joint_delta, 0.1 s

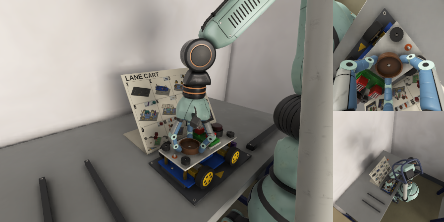R joints -46 -11 139 -12 44 39, 181 189 91, 1 1 -100, 97 25 1, 55, tips 0 -34 145, 31 19 146, -32 17 146. Torso joints 165. Base. Camera -90 510 360, 71 -60 -37, -65 -76 0

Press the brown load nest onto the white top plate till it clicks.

R500500500501501498501t500498500i502501500m498501500 B500500500
